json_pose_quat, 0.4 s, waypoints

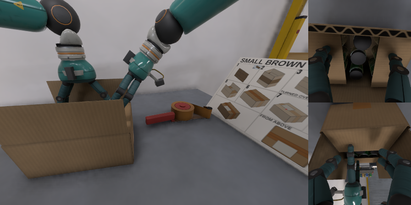R 495 110 944, -10 63 -77, -99 -17 -1, 85, tips 0 -52 146, 12 51 147, -12 51 146. L 504 212 905, 0 0 -100, 16 -99 0, 126, tips 0 77 145, 12 -73 147, -12 -74 147. Base. Head 0 26. Camera 199 0 1073, 90 0 -44, 0 -100 0
{"right": {"position": [0.495, 0.110, 0.944], "rotation": [0.223, -0.721, 0.604, 0.257], "gripper": 0.085, "thumb": [0.000, -0.052, 0.146], "index": [0.012, 0.051, 0.147], "middle": [-0.012, 0.051, 0.146]}, "left": {"position": [0.504, 0.212, 0.905], "rotation": [0.001, 0.997, 0.083, -0.002], "gripper": 0.126, "thumb": [0.000, 0.077, 0.145], "index": [0.012, -0.073, 0.147], "middle": [-0.012, -0.074, 0.147]}, "base": [0.000, 0.000, 0.000], "head": [-0.002, 0.452]}

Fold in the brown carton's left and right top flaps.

{"right": {"position": [0.483, 0.082, 1.029], "rotation": [0.350, -0.761, 0.523, 0.158], "gripper": 0.086, "thumb": [0.000, -0.052, 0.145], "middle": [-0.012, 0.051, 0.147]}, "left": {"position": [0.506, 0.213, 0.898], "rotation": [-0.001, 0.997, 0.083, -0.001], "thumb": [0.000, 0.075, 0.145], "index": [0.012, -0.071, 0.148], "middle": [-0.012, -0.072, 0.147]}}
